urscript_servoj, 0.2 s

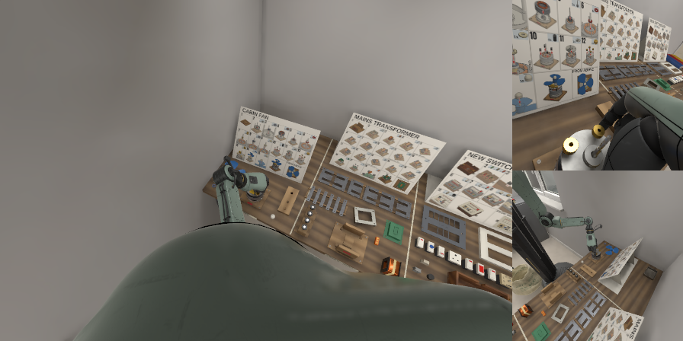R joints 4 9 84 -38 -86 100, 563 -162 106, 20 -3 -98, -17 -99 0, 61, tips 21 2 149, 19 110 150, 8 52 89, -14 48 80. Torso joints 834. Base. Head -17 57. Camera 98 -21 1001, 51 -16 -84, -30 -95 0
servoj([0.0686, 0.1491, 1.4600, -0.6632, -1.5008, 1.7519])
rq_move(121)
set_thumb([0.021, 0.002, 0.149])
set_index([0.019, 0.110, 0.150])
set_middle([0.008, 0.052, 0.089])
set_ring([-0.014, 0.048, 0.080])
set_torso([0.834])
set_base([0.000, 0.000, 0.0000])
set_head([-0.3024, 1.0005])

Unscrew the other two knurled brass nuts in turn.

servoj([0.1029, 0.0816, 1.5456, -0.6218, -1.3644, 1.5369])
rq_move(147)
set_thumb([0.020, 0.007, 0.150])
set_index([0.020, 0.106, 0.151])
set_middle([0.008, 0.052, 0.088])
set_ring([-0.014, 0.048, 0.078])
set_base([0.000, 0.000, -0.0002])
